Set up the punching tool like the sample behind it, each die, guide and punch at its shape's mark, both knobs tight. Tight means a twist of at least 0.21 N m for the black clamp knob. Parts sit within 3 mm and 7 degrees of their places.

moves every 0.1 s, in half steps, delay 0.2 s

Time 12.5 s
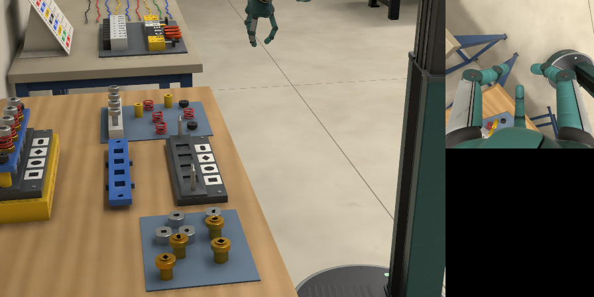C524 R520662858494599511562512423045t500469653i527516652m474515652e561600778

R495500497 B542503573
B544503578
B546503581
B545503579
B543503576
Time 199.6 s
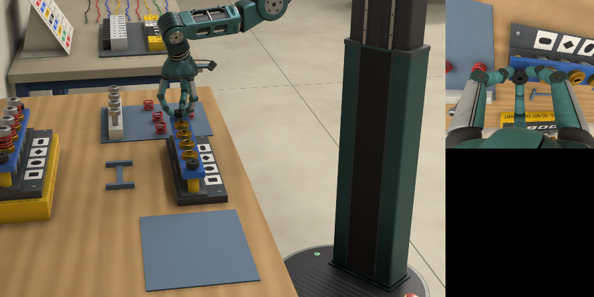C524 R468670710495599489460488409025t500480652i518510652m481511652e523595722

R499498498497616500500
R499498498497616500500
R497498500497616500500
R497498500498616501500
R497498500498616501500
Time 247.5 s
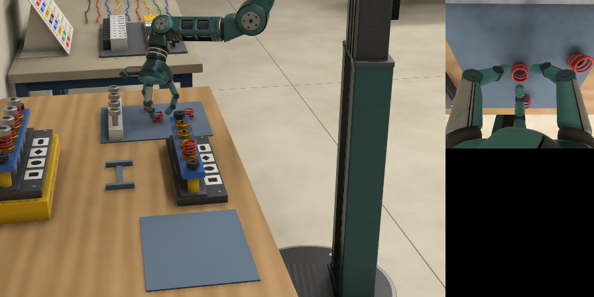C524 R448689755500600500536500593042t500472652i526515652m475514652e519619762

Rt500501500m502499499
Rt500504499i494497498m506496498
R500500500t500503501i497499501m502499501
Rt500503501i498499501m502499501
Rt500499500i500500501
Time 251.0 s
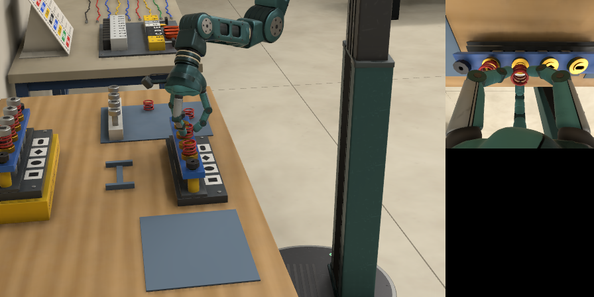C524 R476663661500600500536500593028t500477651i520512651m481511651e525616727

hold
hold
R500500503
R498502504
R498502504499500498500
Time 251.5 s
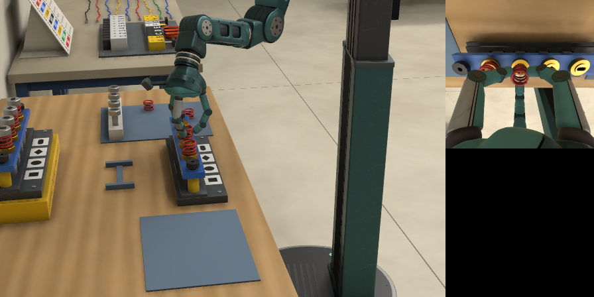C524 R476664661499600500536500593028t500477651i520512651m481511651e525616727

R498506501
R500508500
R500510500
R500508500
R500508500
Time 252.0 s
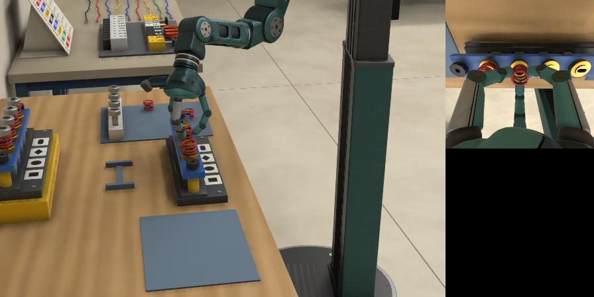C524 R475665661500600499536501593028t500477651i520512651m481511651e525616727

R500508500
R500506500
hold
hold
Rt500503499i496497498m504498498
R500500500t500500501i499500500m501500500
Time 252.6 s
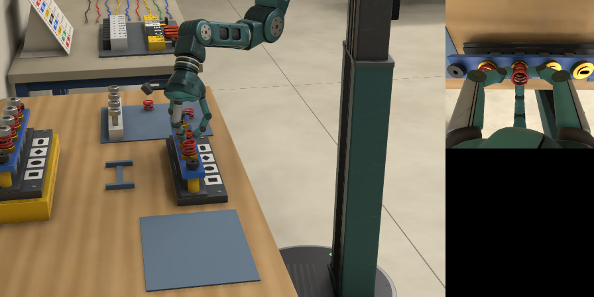C524 R475667661500600499536501593030t500477652i520512651m481511651e525616727

Rt500499500i501500500m499500500
R500494500t500498500i501501500m499501500
R498474501t500498499i502501500m498501500
R498452507t500498500i502501500m498501500
R498438538t500493500i506504500m493504500
R497440576t500493501i506504501m492504501
R495458612t500494501i505503501
R495480630i503502501m496502501
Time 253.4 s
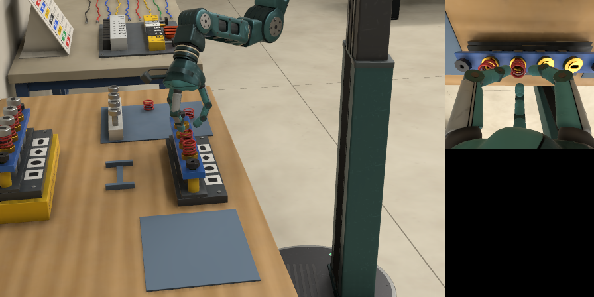C524 R475657666500600499536501593041t500470652i525515651m476514651e526617731

R496496640
R494500641t500499500
R494502639
R494502639
R496502640
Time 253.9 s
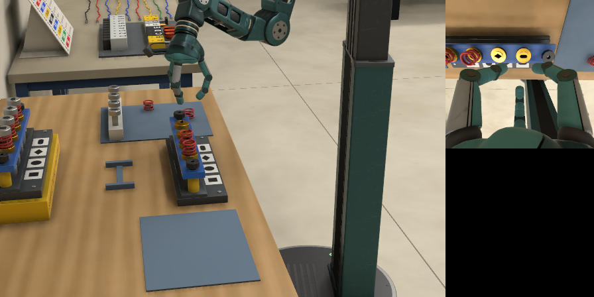C524 R474653699500600498536502593051t500466652i529517652m471517652e533623748

R494502641
R493502640503500500500
R493502640
R494506639
R496516634
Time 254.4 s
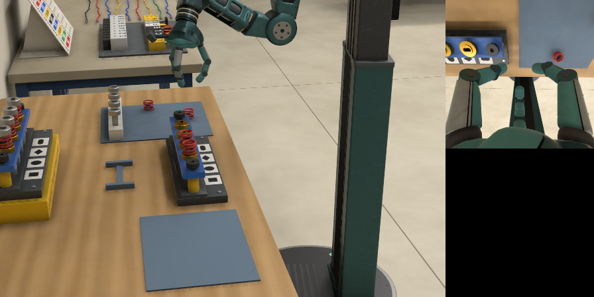C524 R472653734499600499536501593051t500466652i529517652m471517652e538625757

R495548612
R495582583
R498608544
R500614516
R501596502
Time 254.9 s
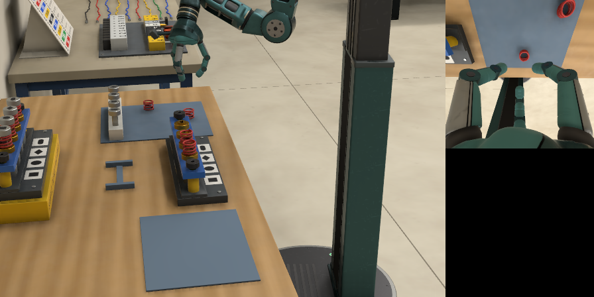C524 R471664762500600499536501593051t500466652i529517652m471517652e539625761

R500568500
R500536500
R500518500
hold
hold
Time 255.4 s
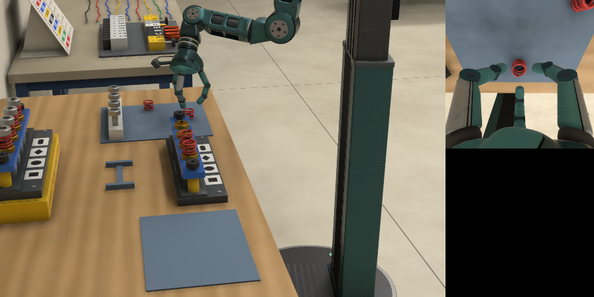C524 R471682763500600500536500593051t500466652i529517652m471517652e541625761

hold
R502512499t500505500i496498500m504498500
R503526497
R503532497t500505500i496498500m504498500
R502528499t500505500i496498500m504498500
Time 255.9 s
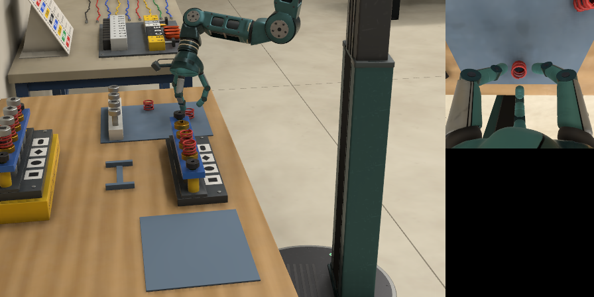C524 R471685763500600500536500593047t500468652i528516652m472516652e541625761

R500518500t500503499i497498499m503498499
Rt500506498i492495497m508495497
Rt500501500i499500500m501500500
Rt500503499i497498499m503498499
Rt500505499i494496498m506496498
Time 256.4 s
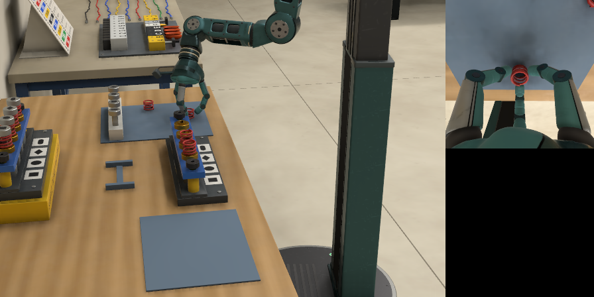C524 R471689762500600500536500593032t500476651i521512651m479512651e541625761

Rt500508497i491495496m509495496
R500496500
R500476500i492495497m508495497
R500448500t500506498
R500416500502500499500
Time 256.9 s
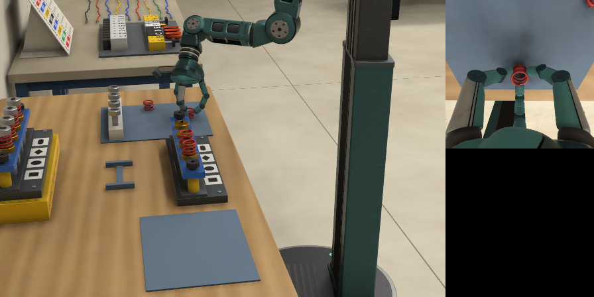C524 R471688762500600500536500593029t500477651i519511651m480511651e541625761

R500394497
R500384484
R501388465
R500420426
R499456391
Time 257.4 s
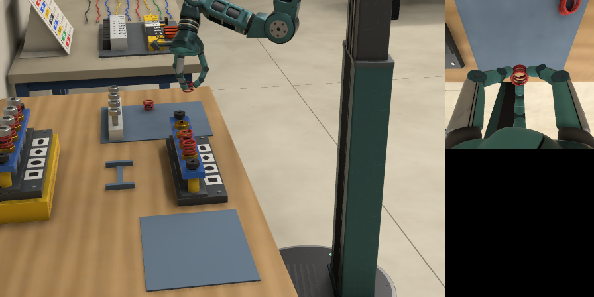C524 R472662759500600500536500593029t500477651i519511651m480511651e539625761

R502482370
R504492366
R503496364
R501498365
R501498368
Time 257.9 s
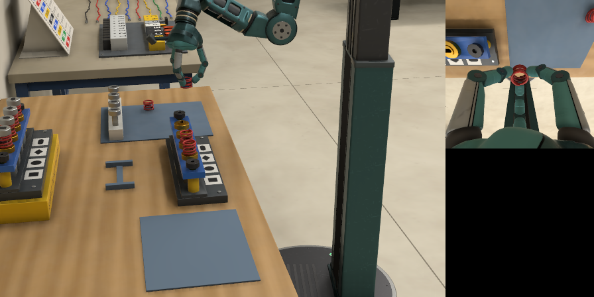C524 R472656728500600501536499593029t500477651i519511651m480511651e538625755

R502498367
R501498365
R502502367
R502512375
R502522391
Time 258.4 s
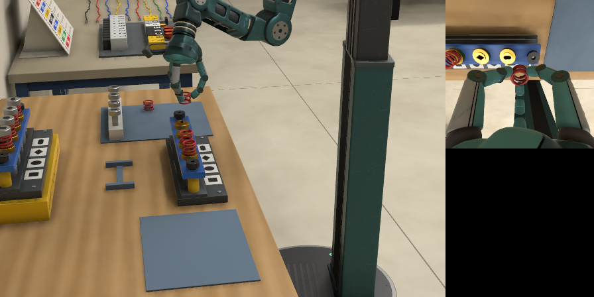C524 R473656695501600501536499593029t500477651i519511651m480511651e530622744

R499532425
R499536459
R498530486
R500518497
hold
